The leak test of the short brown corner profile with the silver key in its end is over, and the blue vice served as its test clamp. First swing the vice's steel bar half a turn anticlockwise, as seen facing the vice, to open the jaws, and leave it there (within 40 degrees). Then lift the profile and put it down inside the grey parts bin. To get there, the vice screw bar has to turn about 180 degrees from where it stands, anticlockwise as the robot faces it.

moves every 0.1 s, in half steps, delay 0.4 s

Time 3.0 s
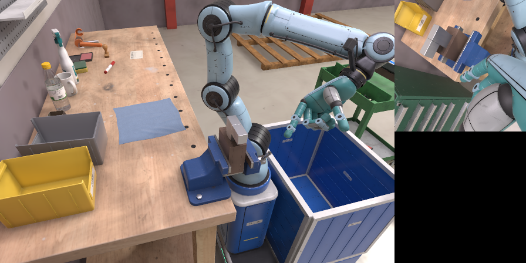C539 R572603378466539414437558551076t518487647i525624648m507537596r490531599l478536603e516558459

R490536529m500502496r500502496l503500495
Rm500502496r500502496l503500495
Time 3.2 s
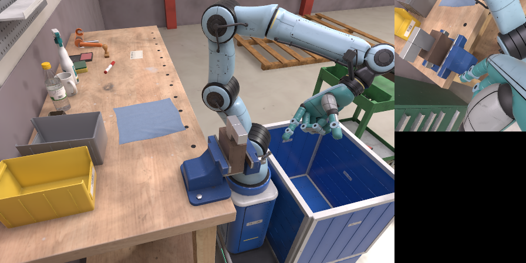C539 R574612384461544419439553559077t518487647i525624648m507538593r490531596l478535601e519557456

R497506505r499502496l503500495
Rr499502496l502500495
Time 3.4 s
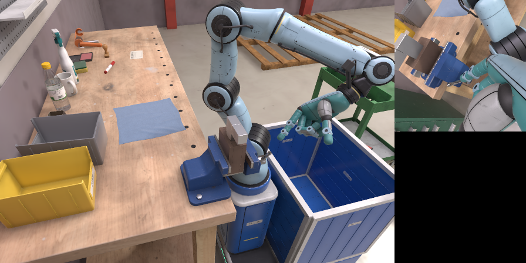C539 R572619389454546424440547565077t518487647i525624648m507540590r490532594l478535599e522556454

Rr499502496l502500495
Rr499502497l502500495
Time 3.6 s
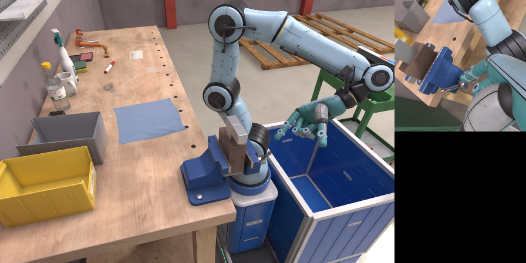C539 R571622392450546427441544568078t518487647i525624648m507541587r490533590l478535596e524556453

R485506494r499502497l502501496
R463516486r500503497l502501496
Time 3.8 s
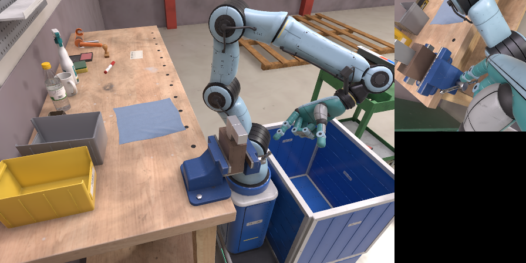C539 R571622392450547427441543568078t518487647i525624648m507542586r490534588l478535593e524556453

R446524477r500503497l502501496
R440526474l502501496
R451524468l502501496
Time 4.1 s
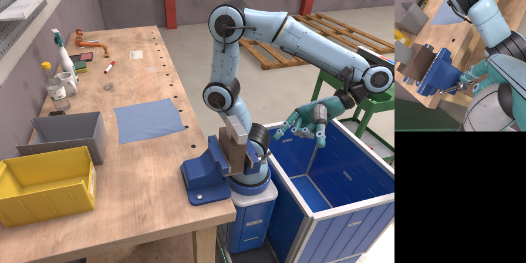C539 R571622392450547427441543568079t518487647i525624648m507542586r490536584l478535590e524556453

R465522466l502501496
R483518463l501501496
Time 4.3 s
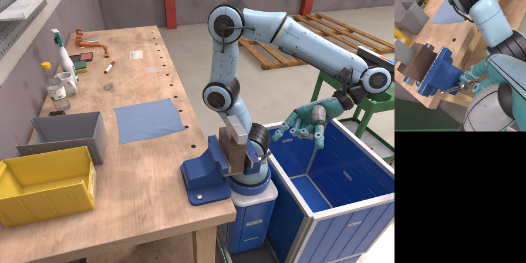C539 R569623391450547427441543568079t518487647i525624648m507542586r489537582l478535587e523557454

R495514463l501501496
R504512461l501502496
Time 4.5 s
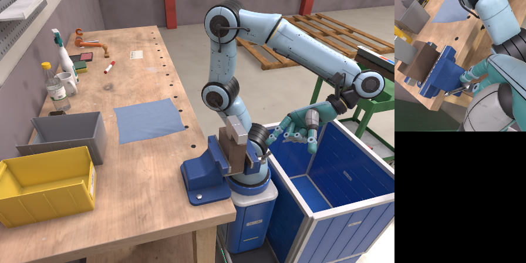C539 R564625389450547427441543568079t518487647i525624648m507542586r490539580l478536585e521558457

R508512462501500502500l501502496
R511520460l501502496
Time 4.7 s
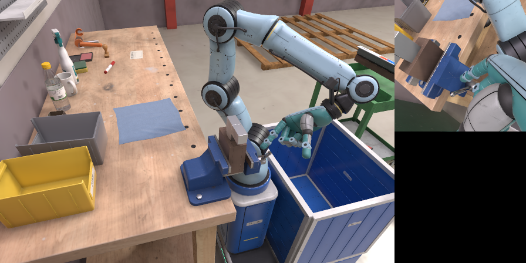C539 R560627386450547427441543569078t518487647i525624648m507542586r490539579l478536583e521558460

R513532456505498503500l501502497
R514546457507496505500l501502497
